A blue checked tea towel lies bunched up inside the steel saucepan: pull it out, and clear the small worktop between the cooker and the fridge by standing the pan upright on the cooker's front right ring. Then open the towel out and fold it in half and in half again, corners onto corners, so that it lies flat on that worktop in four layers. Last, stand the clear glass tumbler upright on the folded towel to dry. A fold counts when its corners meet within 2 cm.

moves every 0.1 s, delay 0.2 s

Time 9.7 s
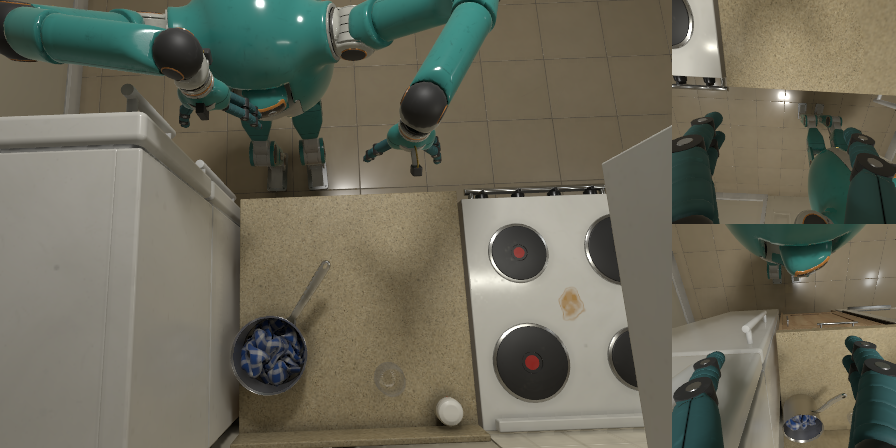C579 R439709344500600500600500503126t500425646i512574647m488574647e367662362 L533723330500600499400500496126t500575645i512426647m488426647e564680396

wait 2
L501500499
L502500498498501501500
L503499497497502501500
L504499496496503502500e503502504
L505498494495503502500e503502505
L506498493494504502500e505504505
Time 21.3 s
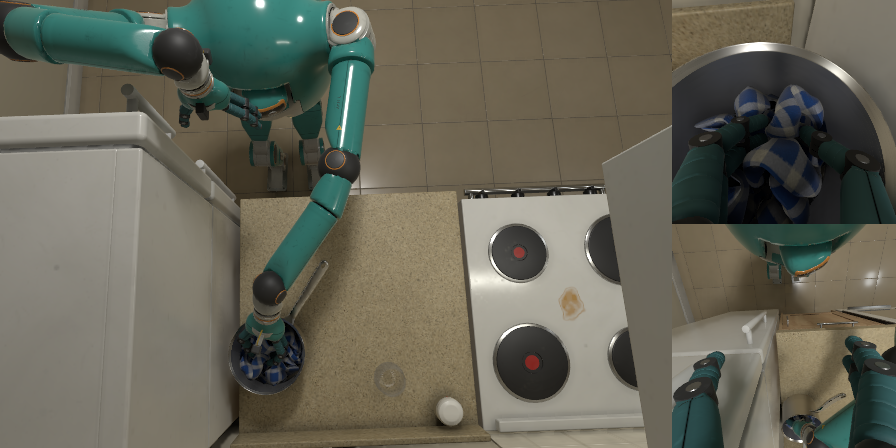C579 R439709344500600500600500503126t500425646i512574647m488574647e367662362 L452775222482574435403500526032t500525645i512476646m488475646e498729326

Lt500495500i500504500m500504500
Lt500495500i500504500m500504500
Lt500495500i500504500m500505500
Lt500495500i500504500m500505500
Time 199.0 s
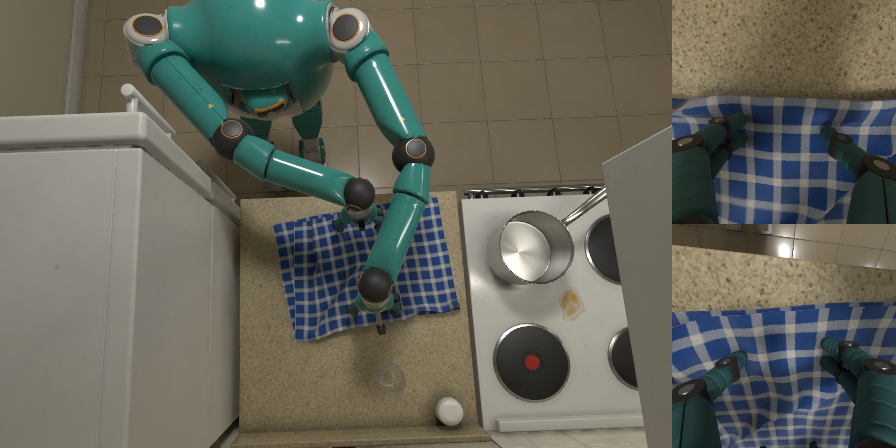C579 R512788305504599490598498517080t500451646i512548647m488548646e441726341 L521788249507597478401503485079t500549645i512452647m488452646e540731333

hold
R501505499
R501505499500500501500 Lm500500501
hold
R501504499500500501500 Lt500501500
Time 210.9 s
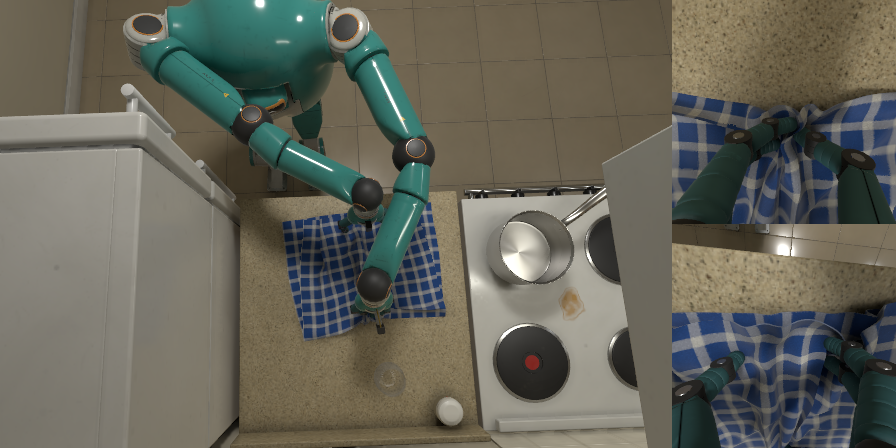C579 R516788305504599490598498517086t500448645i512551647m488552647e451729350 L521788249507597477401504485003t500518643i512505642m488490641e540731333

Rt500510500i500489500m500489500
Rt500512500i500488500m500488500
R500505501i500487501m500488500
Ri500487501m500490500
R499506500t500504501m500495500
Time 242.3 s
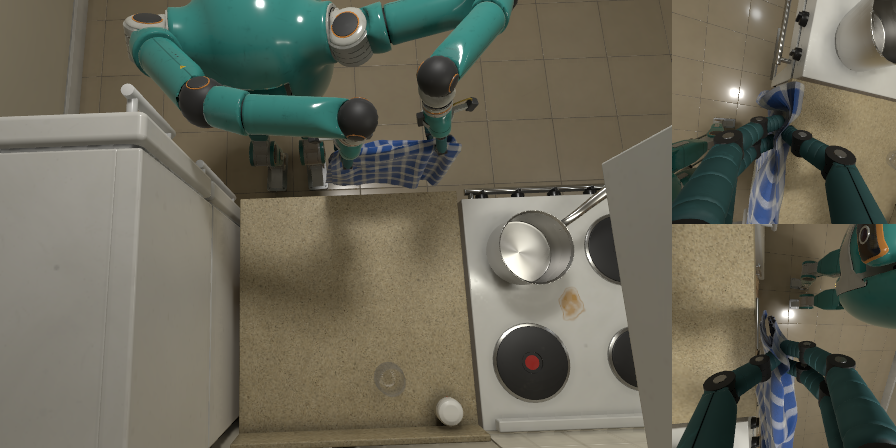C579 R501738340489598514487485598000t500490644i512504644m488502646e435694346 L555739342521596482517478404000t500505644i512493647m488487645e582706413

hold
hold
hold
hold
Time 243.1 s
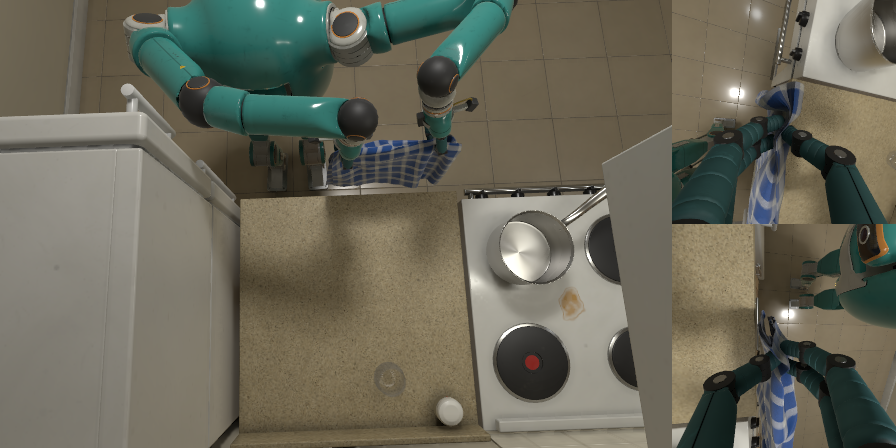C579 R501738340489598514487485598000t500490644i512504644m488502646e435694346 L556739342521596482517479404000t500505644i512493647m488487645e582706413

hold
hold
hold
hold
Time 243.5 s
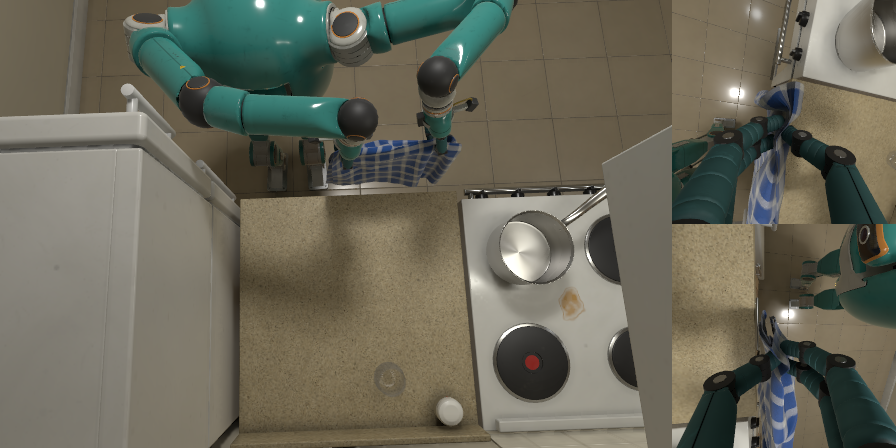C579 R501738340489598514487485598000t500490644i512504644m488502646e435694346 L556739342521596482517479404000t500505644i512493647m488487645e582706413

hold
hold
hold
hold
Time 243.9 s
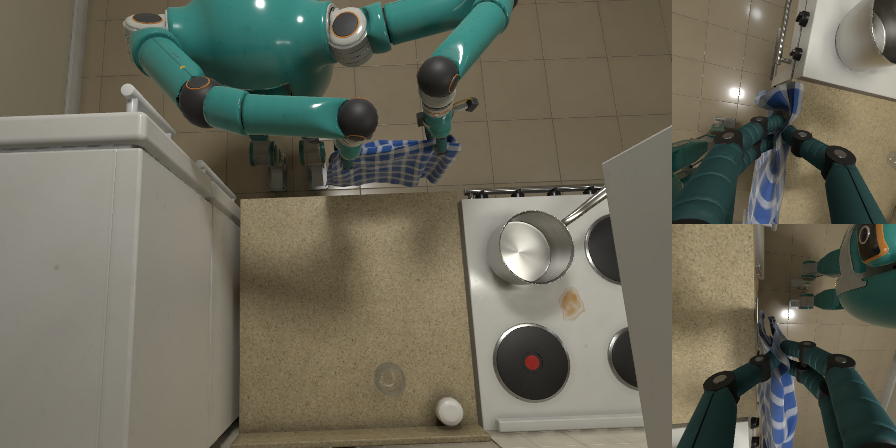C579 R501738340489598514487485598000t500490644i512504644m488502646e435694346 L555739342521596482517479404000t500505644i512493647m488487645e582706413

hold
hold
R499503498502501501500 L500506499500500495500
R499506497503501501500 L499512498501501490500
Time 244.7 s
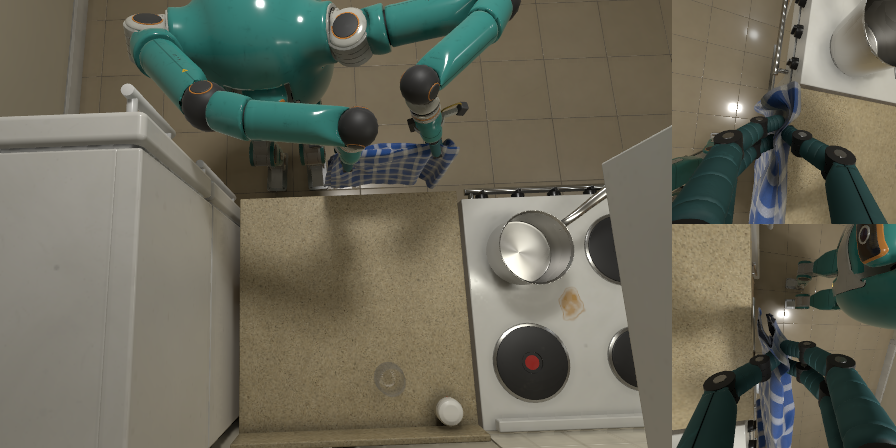C579 R501741340489598519487479597000t500490644i512504644m488502646e435696345 L555744342534592483512477403000t500505644i512493647m488487645e582705409

L499507499501500494500
R500501499501501500500
hold
hold
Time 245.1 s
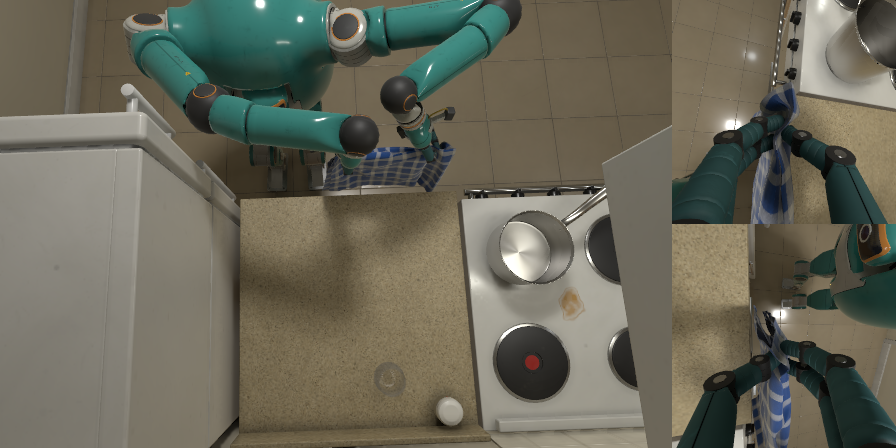C579 R501743339488597522487477596000t500490643i512504644m488502646e436698345 L554748341546587484509477403000t500505644i512493647m488488645e582706401

L501500500
hold
hold
hold
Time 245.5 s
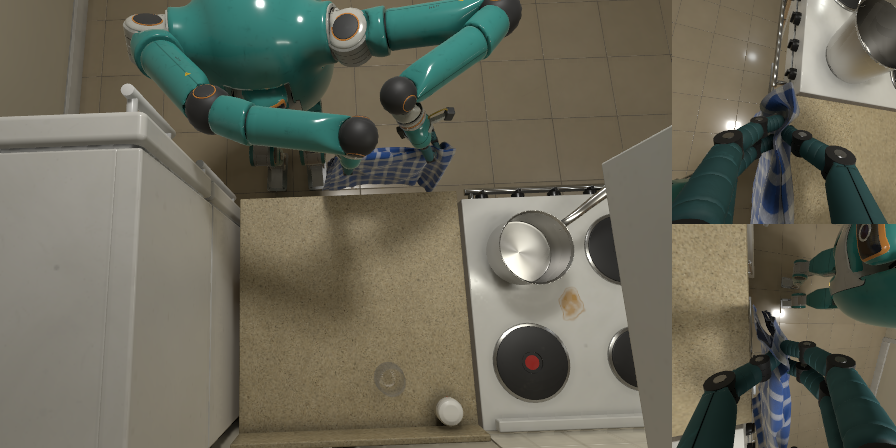C579 R501743339489597523488476596000t500490644i512504644m488502646e436698345 L554748341546587484509477403000t500505644i512493647m488488645e582706401

hold
hold
hold
R500509496502500500500 L500509496501500500500
R500518491504499500500 L501518492503501501500
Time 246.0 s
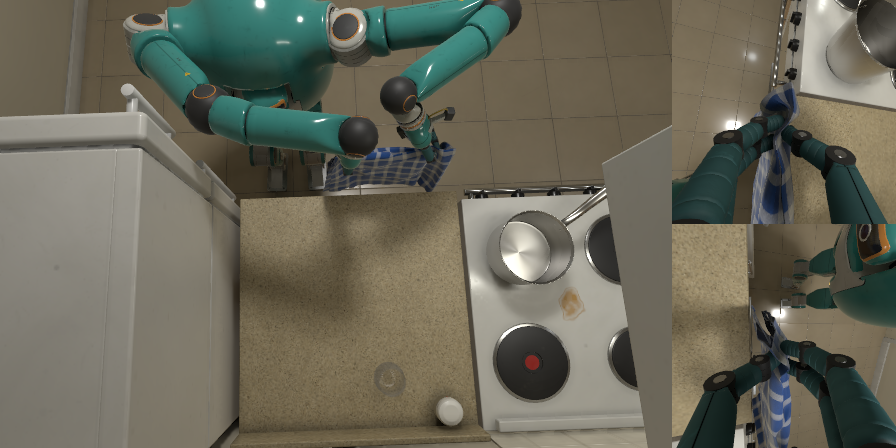C579 R501743339489597523488476596000t500490644i512504644m488502646e436698345 L554748341546587484509477403000t500505644i512493647m488488645e582706401

R501523487506499501500 L501522489504501501500
R501521485506500501500 L501521487504500501500
R501520482502500499500 L501519484503500501500
R500518477498500497500 L500516479502500502500
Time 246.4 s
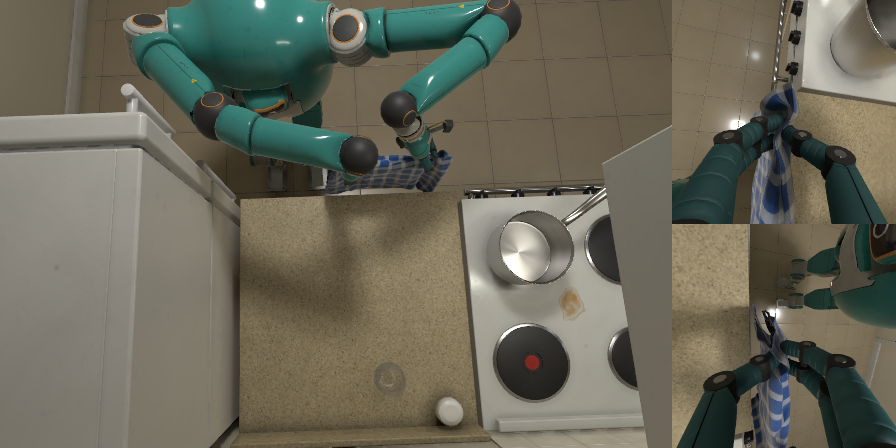C579 R501750335488595529487469594000t500490643i512504644m488502646e438704344 L554755338544589487508482402000t500505644i512493647m488488645e582707398

R499516474496500496500 L500514476502500502500
R499514472496500496500 L500513474503501501500
R500513471496500496500 L500513473503501501500t500476485i500523488m500514494e495506475
R500513472495500496500 L500512473502501502500t500482490i500518491m500509496
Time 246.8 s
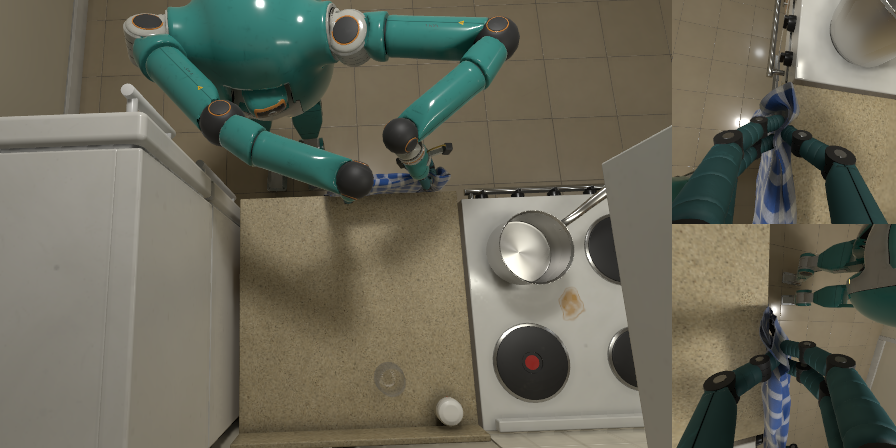C579 R501758323493596527485473595000t500490643i512504644m488502646e440711343 L555763327542590492508487401000t500505644i512493647m488488645e581711386

R499512472491500498500 L500511473499501502500t500487494i500514494m500505498
R499512472488500500500 L500511474498501502500t500484492i500516493m500507497
R501511473487500500500 L500510474497502502500t500487493i500514494m500505498
R500511472486500500500 L500510474497502503500t500484491i500517492m500508497
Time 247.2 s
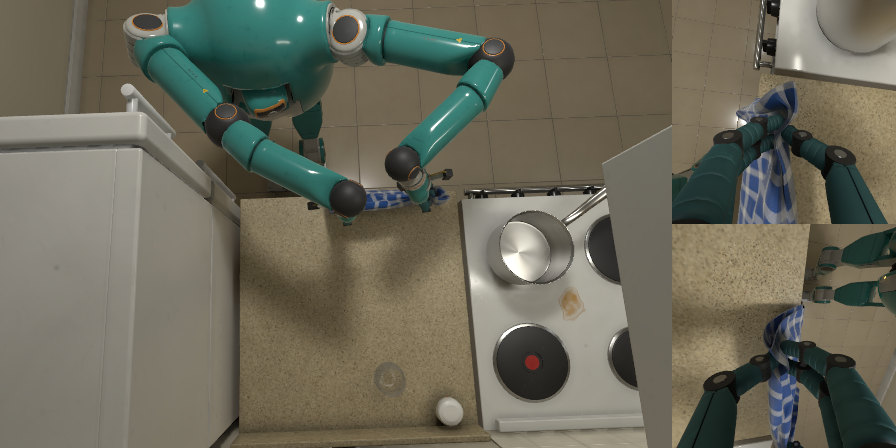C579 R501763312496598517484482597000t500490643i512504644m488502646e441714343 L554768316540591493508489401000t500505645i512492647m488487645e580713379

R499511472486500500500 L500510473497502503500t500487493i500515494m500506498
R499511472486500500500 L500509472497502502500t500488494i500514494m500505498
R500512472487500500500 L500510473497502502500t500487493i500515494m500506498
R500513473487500500500 L500511474497502503500t500487494i500514494m500505498
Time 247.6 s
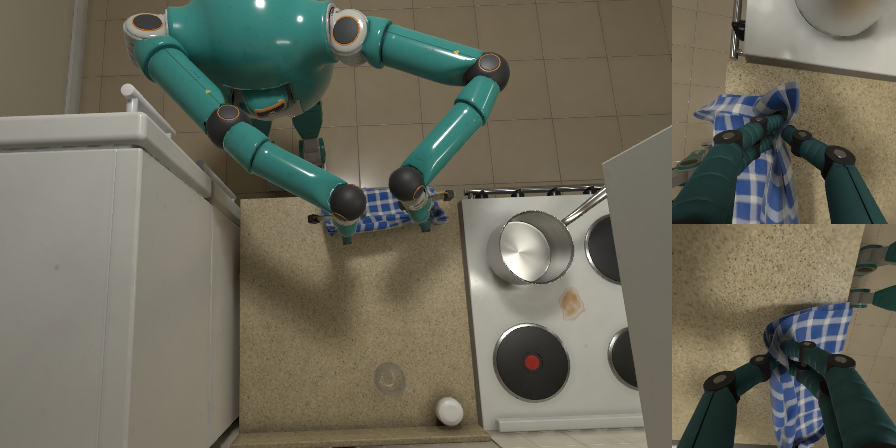C579 R501768300496600497484502599000t500490644i512504644m488502646e441715343 L554772304536593488505485401000t500505645i512492648m488486645e578716373

R500513475488499500500 L501510476496502503500t500485492i500516493m500507497
R500512476489499500500 L500510478494502503500t500482490i500518491m500510496
R500514477489499500500 L500510479493502503500t500480488i500521490m500512495e499503497
R500515478489499500500 L501511479494503503500t500477486i500523488m500514494e498502496
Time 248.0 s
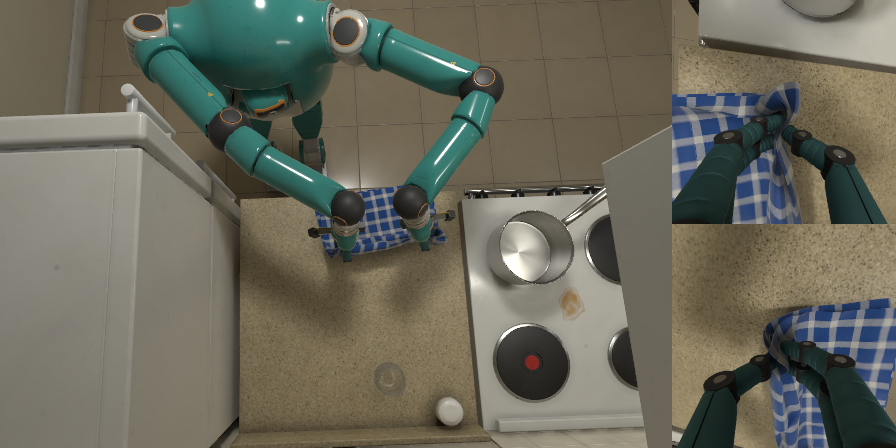C579 R501774287497598479483520596000t500490644i512504644m488502646e441718342 L554777293531593483503481402000t500505645i512492648m488486645e576720367

R500515478490499500500 L500511479494503503500t500475484i500525487m500516493
R500514478490499500500t500524486 L500511480494502503500t500474483m500516493
R500513481491499500500 L501510482494502503500i500526486
R500510484492499500500 L501508485495502502500
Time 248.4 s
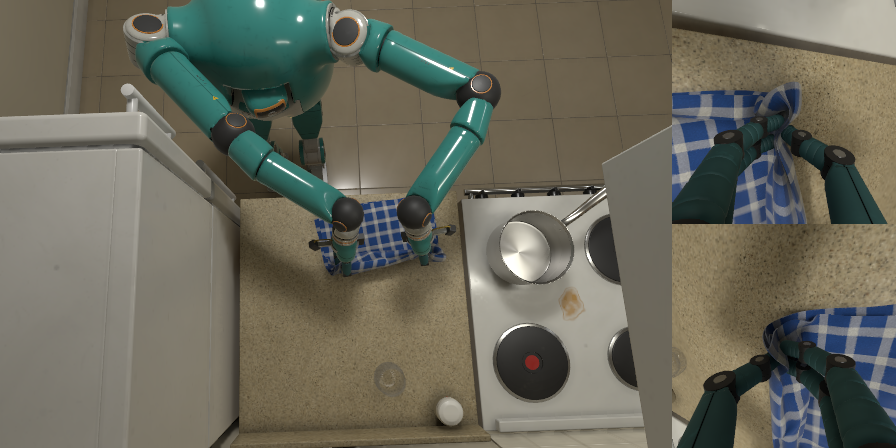C579 R501780277497593464481535592000t500490644i512504643m488502646e442722342 L554782283526593473501472404000t500505645i512492647m488487645e575722365

R500507491 L500505492497501501500
R499503497498500500500
L500500500t500476485i500524488m500514494
R500499499 Lt500481489i500519491m500510496
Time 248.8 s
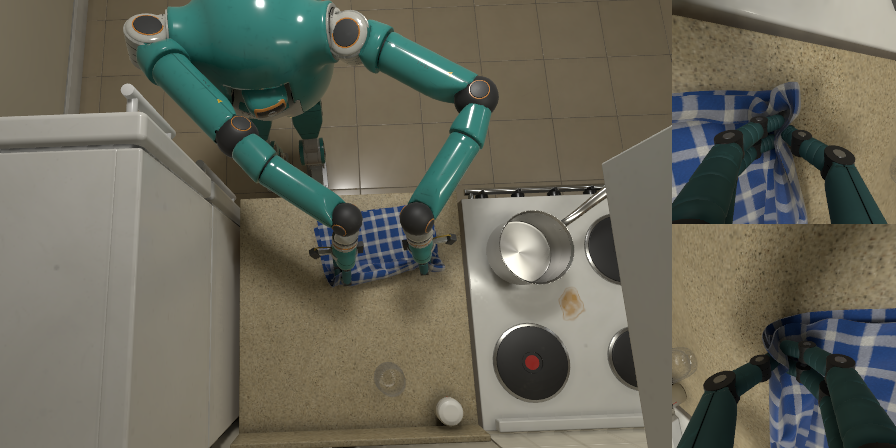C579 R501784272498590456480543588000t500490644i512504643m488502646e443727342 L554785278523592468500467406000t500505645i512492647m488488645e574724363

Lt500487493i500515493m500505498
Lt500488494i500514494m500504498
hold
Lm500505498
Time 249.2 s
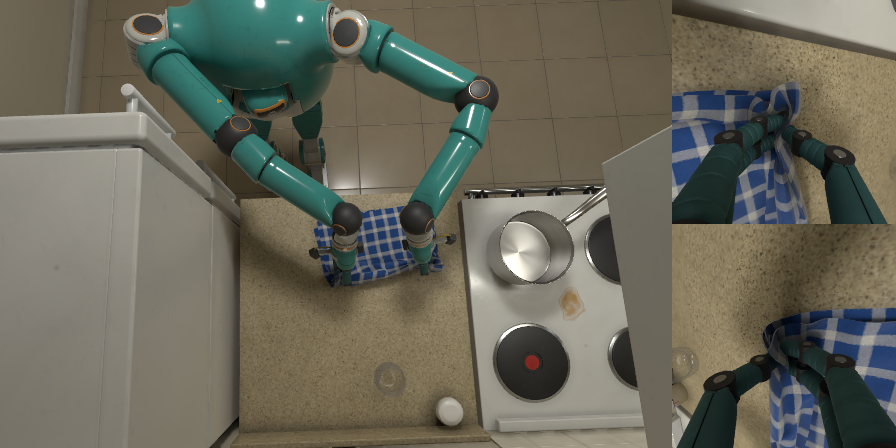C579 R501784272498589455480543588000t500490644i512504643m488502646e442726342 L554785278523592467500467406000t500505645i512492647m488487645e574724363

R499499500 L501499500
R500494500 L501496500
R500490500 L500492500
R500489501 L500490500
R499489500 L500490500
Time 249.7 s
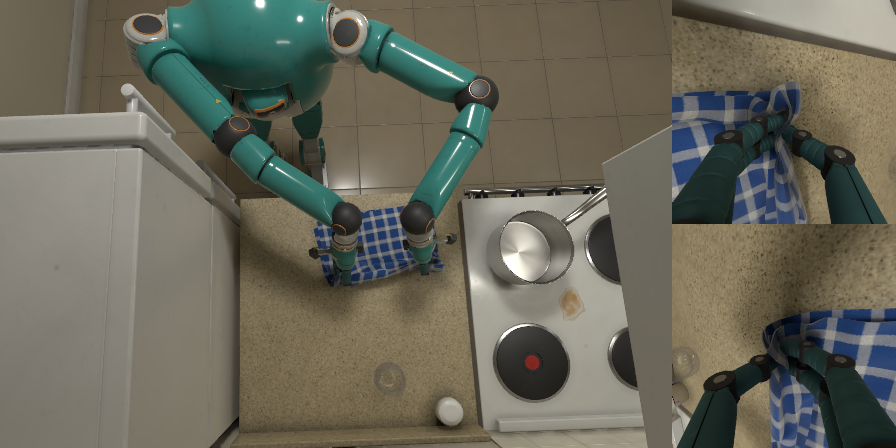C579 R501783271498589455480544588000t500490644i512504643m488502646e442725342 L554784278523592468500467406000t500505645i512492648m488487645e574724364

R499488500 L500490500
R500489500 L500492500
R500494500 L500495500
hold
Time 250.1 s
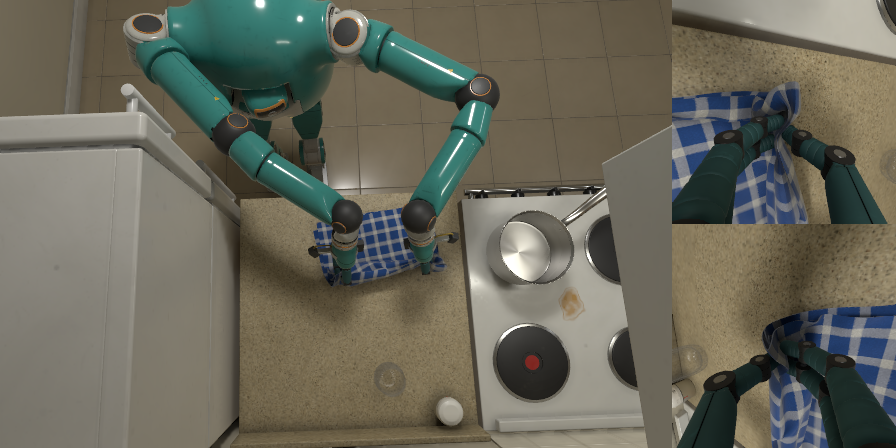C579 R501778272498589455480544588000t500490644i512504643m488502646e442722342 L554780278523592467500467406000t500505645i512492648m488486645e574723364

hold
hold
L500503499501501502500
L500506498502501504500t500494496i500508496m500502499
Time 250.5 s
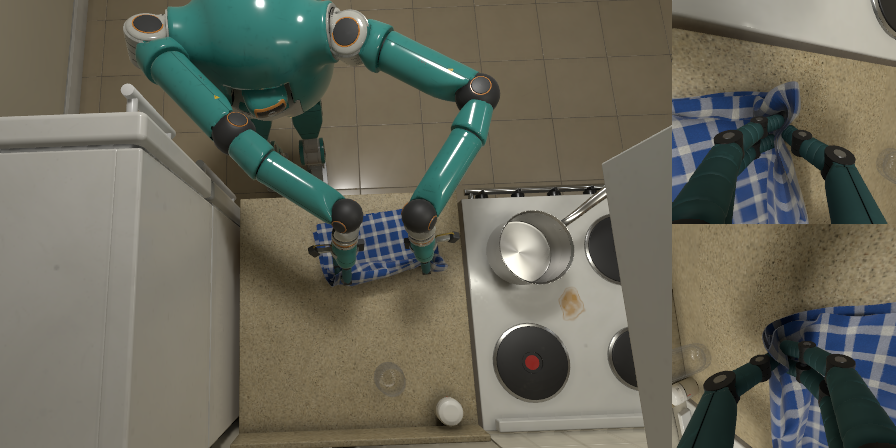C579 R501776272498589455480543588000t500490644i512504643m488502646e442722342 L554778278523592467500467406000t500505645i512492648m488486645e574722364

L500508498502500504500t500507499i500496498m500496500
L500508499502500504500t500517501i500486499m500492502
L500508499502501504500t500518501i500484500m500491502
L500507499502501504500
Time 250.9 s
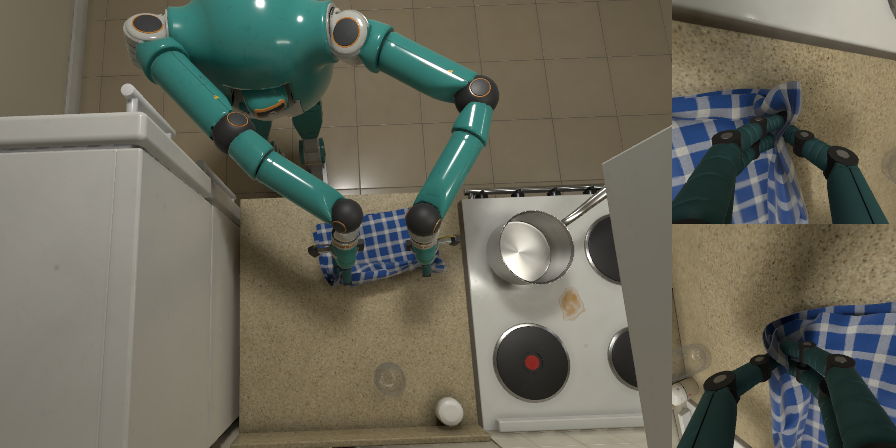C579 R501776272498589455480544588000t500490644i512504643m488502646e442722342 L554781277518594470501469405003t500509644i512491646m488485645e574723363

R500500500500500499500 L500507499503500504500i500495500
L500507498503500504500m500499500
L501506493502500503500
L503505487501500502500
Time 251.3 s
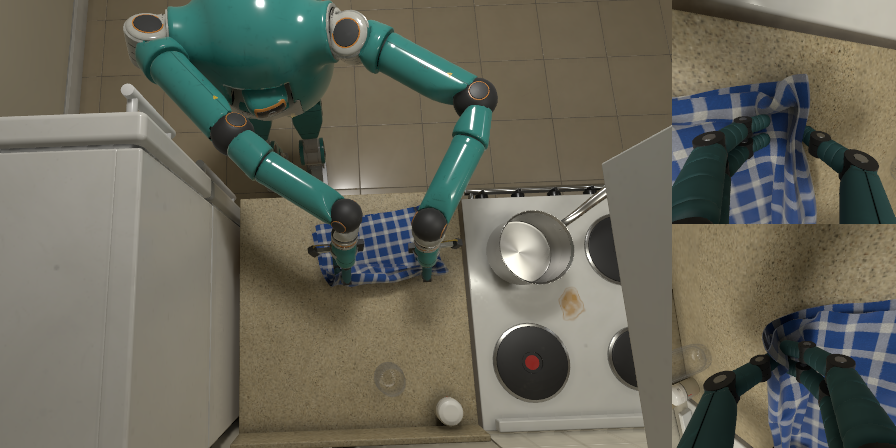C579 R501776272498589455481544588000t500490644i512504643m488502646e441721342 L554784277512596474502473404030t500524645i512477647m488477647e574725363

L504502482
L504501478
L505501476
L506500476
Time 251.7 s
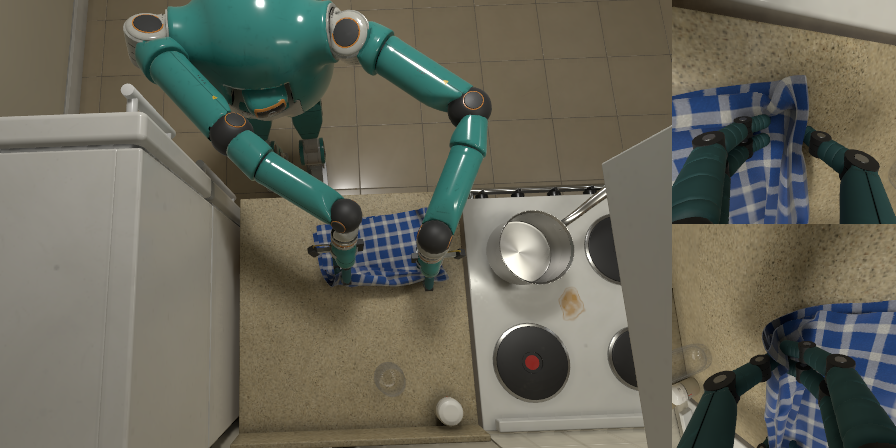C579 R501776272498589455481544588000t500490644i512504643m488502646e441721341 L555786271510596475503475403030t500525645i512477646m488477647e571727358

L506500476
L505498477
L503486484
L502474493499500500500
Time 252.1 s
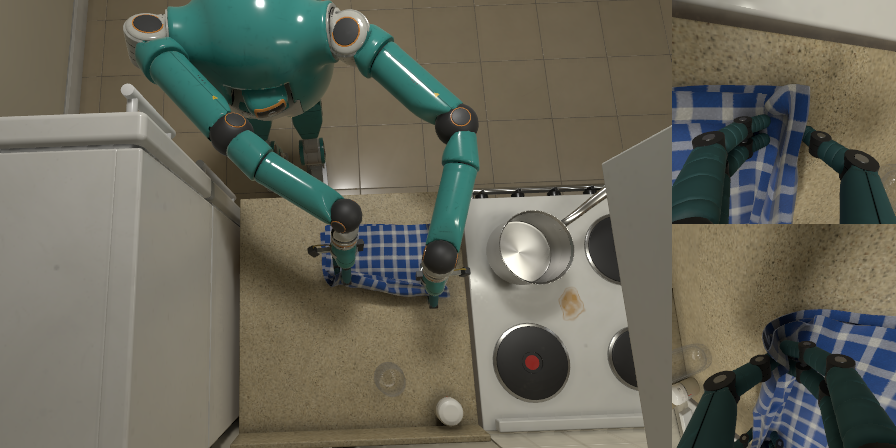C579 R501776272498589455481544588000t500490644i512504643m488502646e441721341 L557786260509596475503475403030t500525645i512477646m488477647e564729350

R500499501 L498464506498500502500
L493463519498500503500
L488475533496499506500
L484492544495499508500
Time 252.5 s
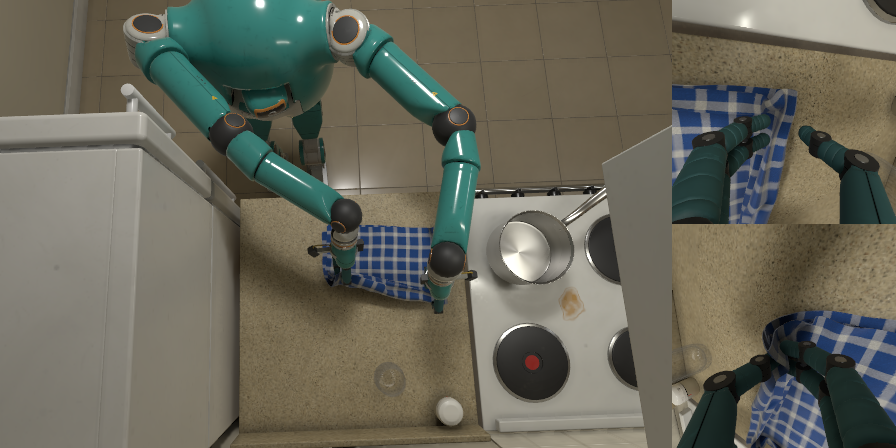C579 R501776272498589455481544588000t500490644i512504643m488502646e441721341 L557773260508596474503473404030t500525645i512477646m488477647e562726348

L482499550495499510500e533489551
L480500551495499510500
L478501549495498510500
L475502547495498511500
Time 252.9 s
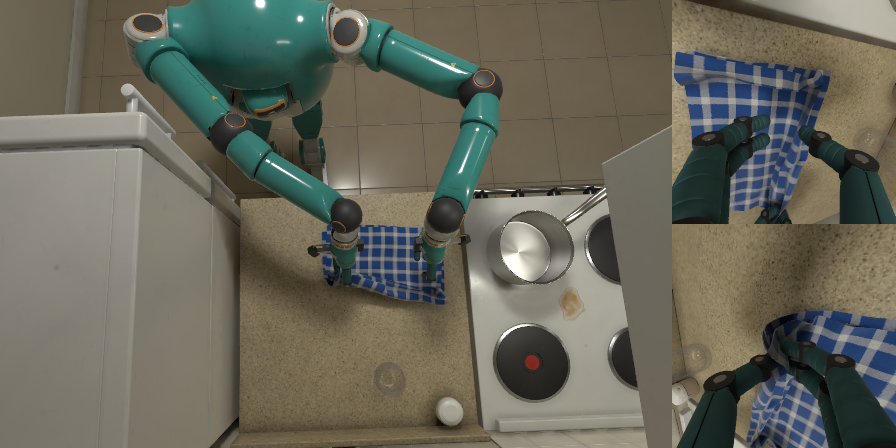C579 R501776272498589455481544588000t500490644i512504643m488502646e441721341 L549769281496594465509465407030t500525645i512477646m488477647e578719372

L468503541495499510500
L461505533495500509500
L454507521495500508500
L450507512495499506500
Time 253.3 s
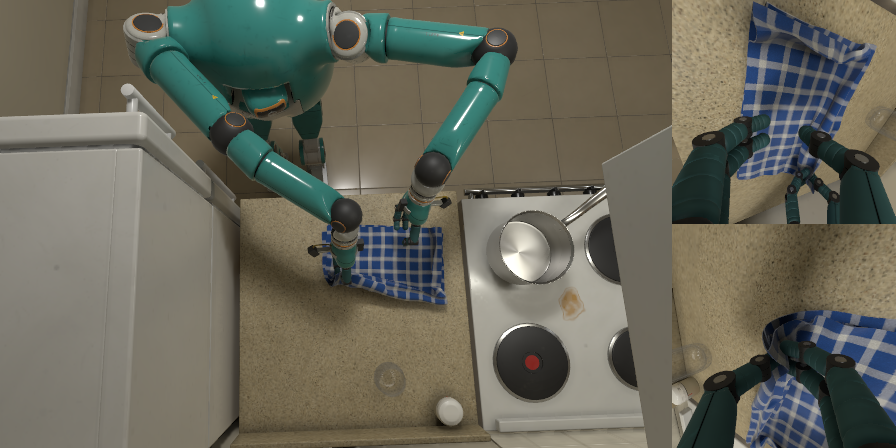C579 R501776272498589455481544588000t500490644i512504643m488502646e441721341 L537770297486589458515460410030t500525645i512477646m488477647e582715386

L449508507495499505500
L449508505495500505500
L451508504496500505500e494513472
L455508503496500504500e491513470
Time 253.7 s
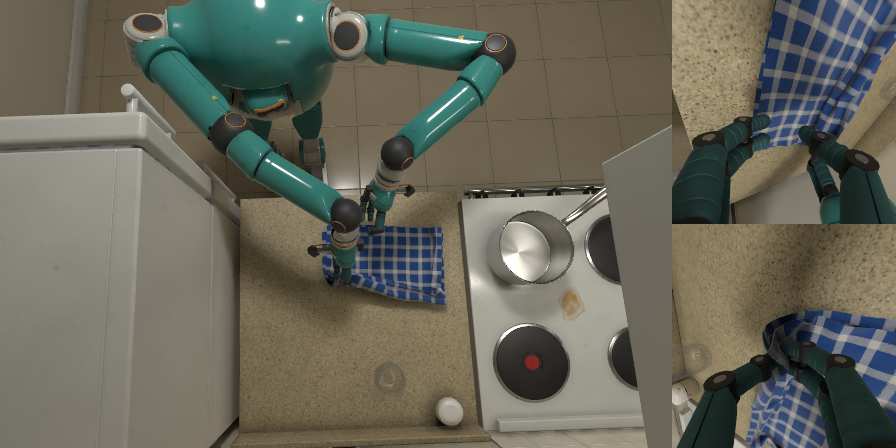C579 R501776272498589455481544588000t500490644i512504643m488502646e441721342 L515773302479584450520454414030t500525645i512477646m488477647e582716384

L463509500497500503500
L472510498
L479512496
L483511495
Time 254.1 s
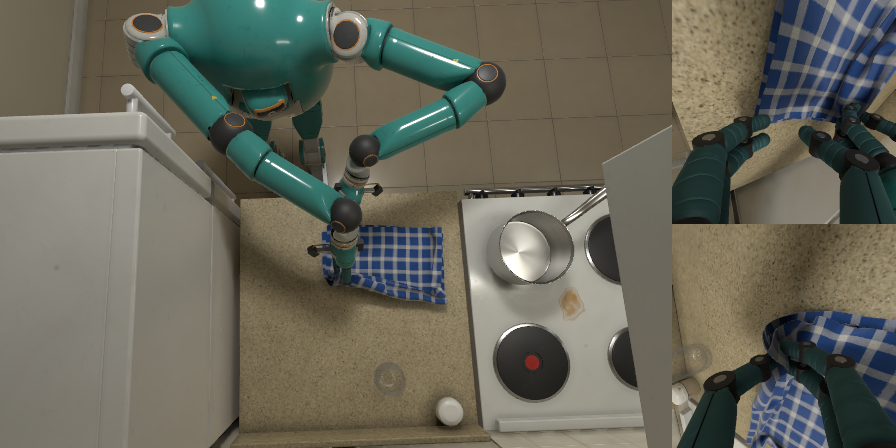C579 R501776272498589455481544588000t500490644i512504643m488502646e441721341 L497777303474580446522451416030t500525645i512477646m488477647e578723371

L490507497
hold
hold
L504503498
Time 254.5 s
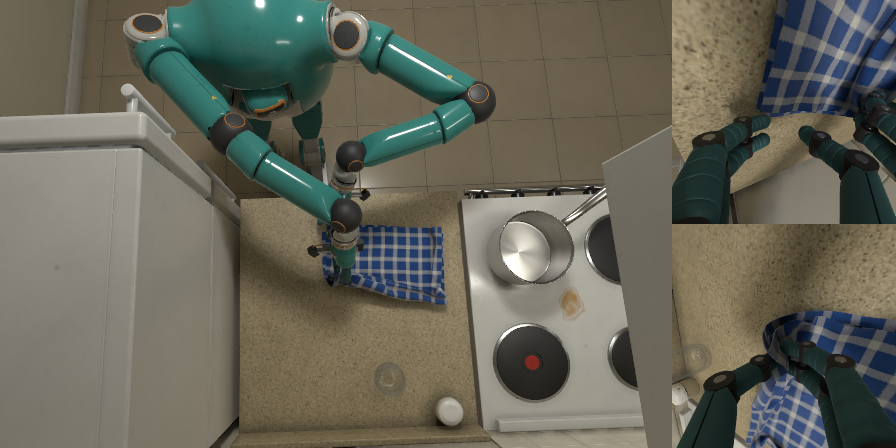C579 R501776272498589455481544588000t500490644i512504643m488502646e441721341 L491781301474580446522451416030t500525645i512477646m488477647e574728363

L506507496
L505508497
L503507499
L501505500
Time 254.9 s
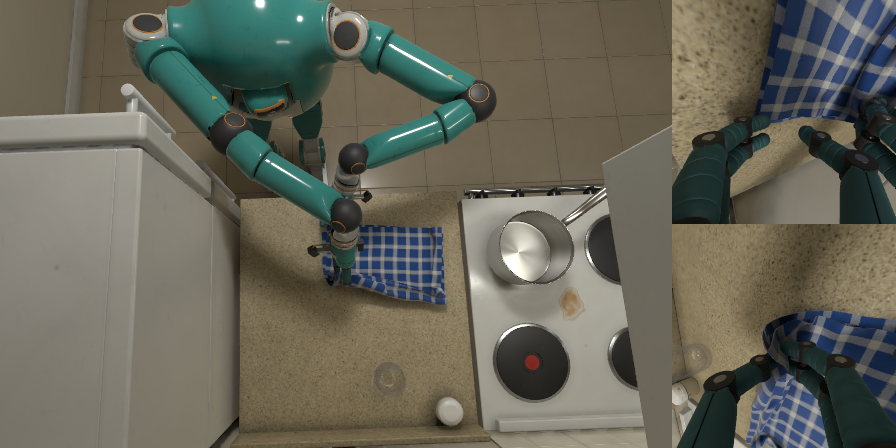C579 R501776272498589455481544588000t500490644i512504643m488502646e441721341 L492782300474580446523451416030t500525645i512477646m488477647e575729364

hold
L500500500
hold
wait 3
L499499499
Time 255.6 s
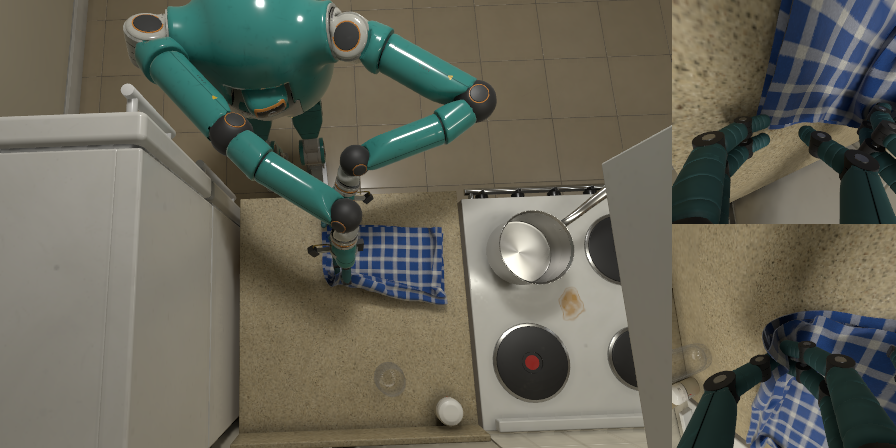C579 R501776272498589455481544588000t500490644i512504643m488502646e441721341 L493784300474580446522451416030t500525645i512477646m488477647e575730364

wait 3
L500501500
L500502500
L500502500
L500502500
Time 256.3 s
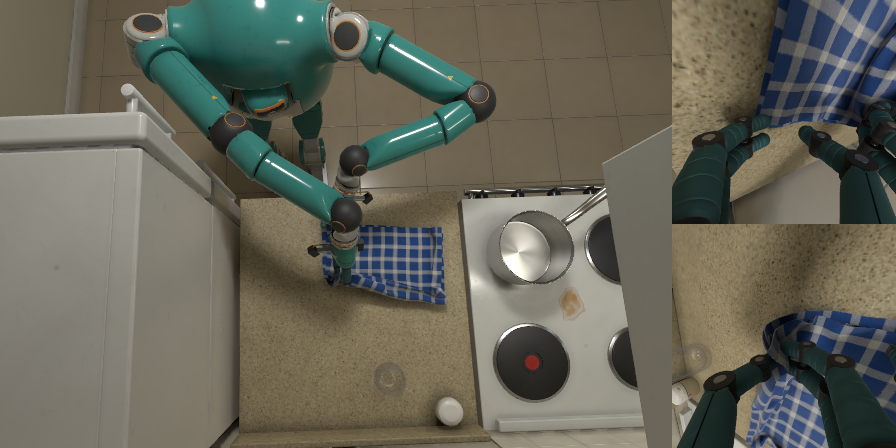C579 R501776272498589455481544588000t500490644i512504643m488502646e441721341 L493784300474580446522451416030t500525645i512477646m488477647e575730364

L500502500
L500502500
L501502500i500499501
Li500498501
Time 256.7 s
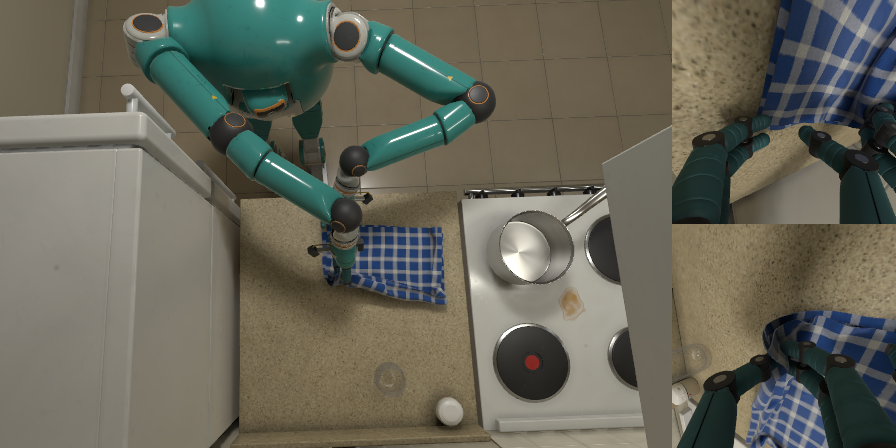C579 R501776272498589455481544588000t500490644i512504643m488502646e441721341 L493785300474580446522451416030t500525645i512478646m488477647e575730364

Li500497501
Li500496501
hold
L500501499
L499502497i500495502
L499502495i500495502
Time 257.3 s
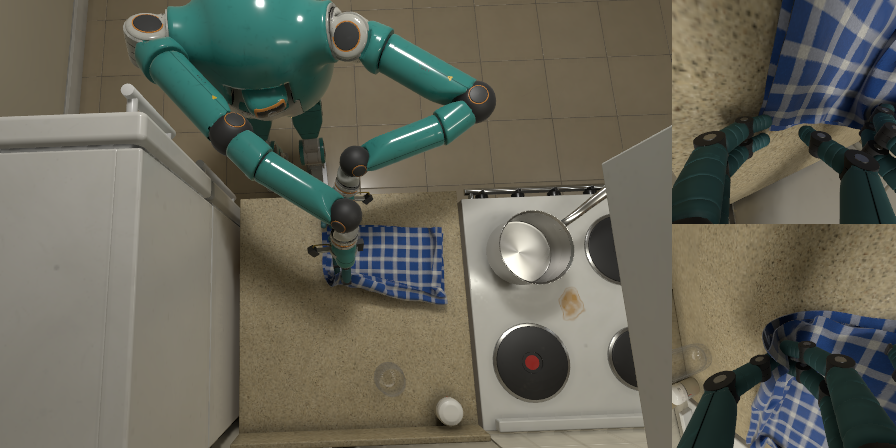C579 R501776272498589455481544588000t500490644i512504643m488502646e441721341 L493785300474580446522451416029t500525645i512479646m488477647e575731364

L499501495i500494502
L499502495
L498502495i500494502
hold
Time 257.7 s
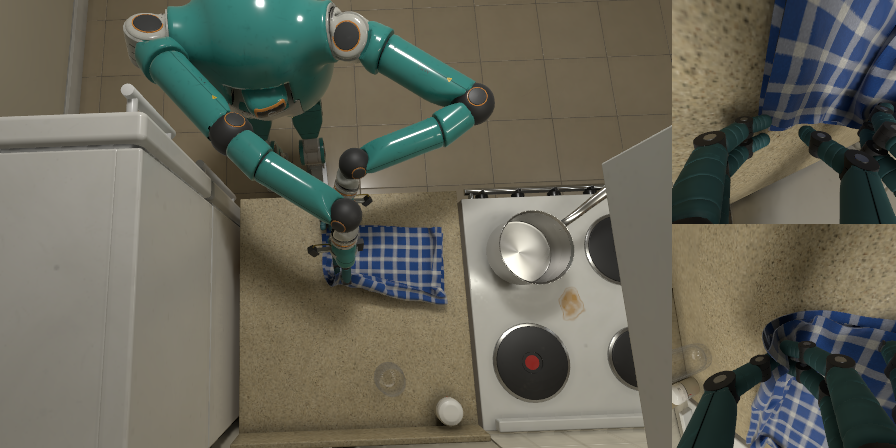C579 R501776272498589455481544588000t500490644i512504643m488502646e441721341 L492785299474580446522451416030t500525645i512479646m488477647e574731363

L499502498i500493502
hold
L500502499
Li500492502
L500500499
L500498500
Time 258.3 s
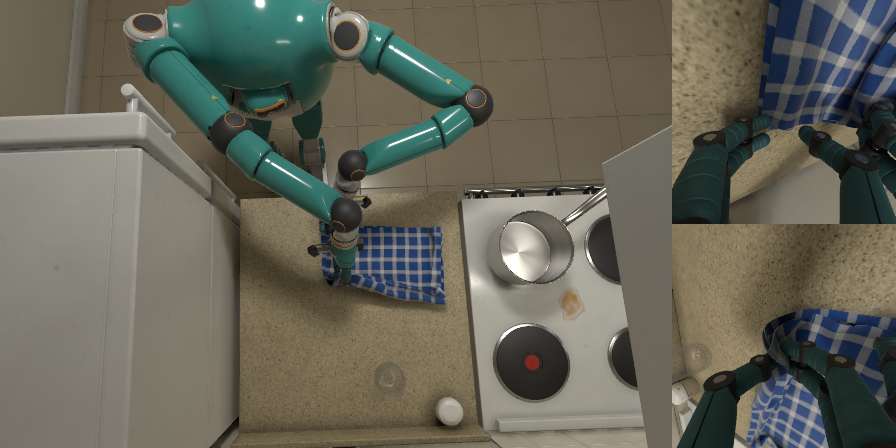C579 R501776272498589455481544588000t500490644i512504643m488502646e441721341 L492785297474580446522451416030t500525645i512478646m488477647e574731362

L500497503
L500498507
L501499509
L501500510i500498500
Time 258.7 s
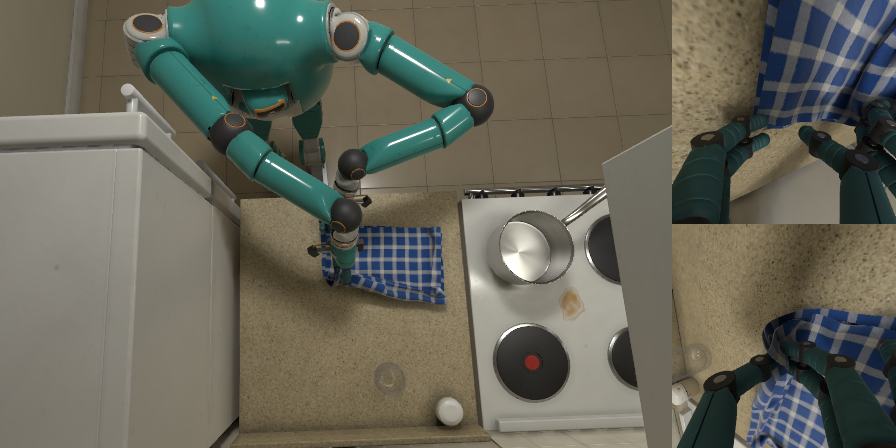C579 R501776272498589455481544588000t500490644i512504643m488502646e441721341 L492784298474580446522451416032t500525645i512474648m488477647e574731362

L500501509i500499500
L500503507i500501500
L500504504i500501500
Li500501500
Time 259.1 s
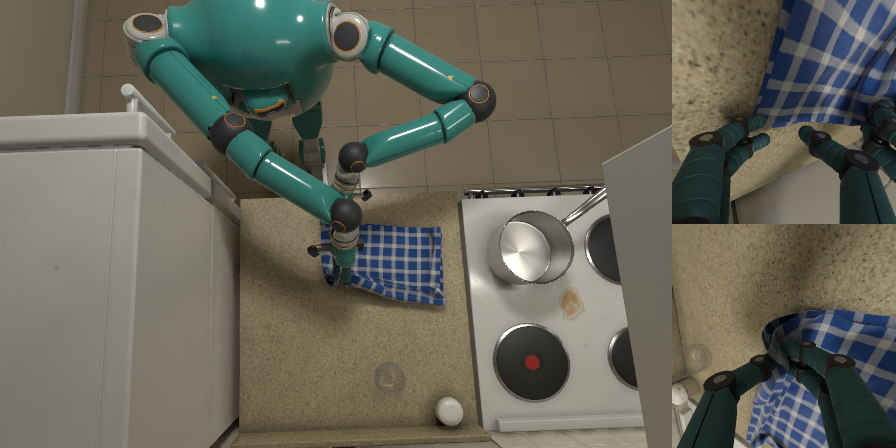C579 R501776272498589455481544588000t500490644i512504643m488502646e441721341 L492784302474580446522451416032t500525645i512473647m488477647e575730364

hold
hold
L501498500
L500494500
L500492500i500499500
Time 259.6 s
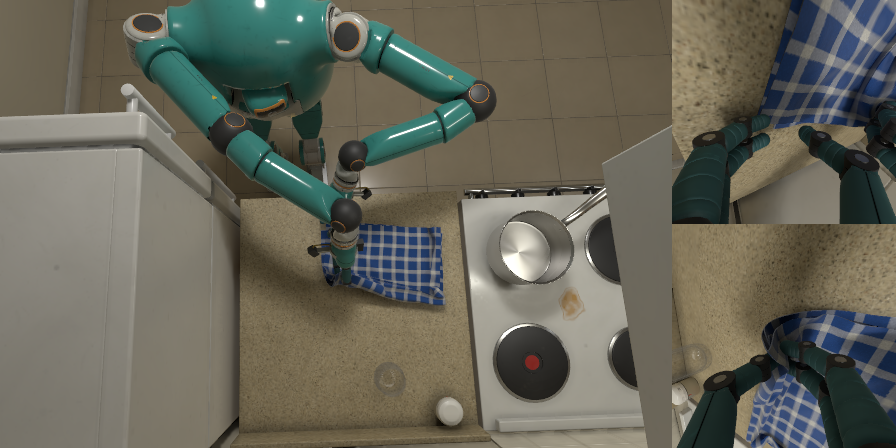C579 R501776272498589455481544588000t500490644i512504643m488502646e441721341 L492784303474580446522451416030t500525645i512477647m488477647e575731365

L500492500i500501499
L500494502
L500497504i500501500
L500500506
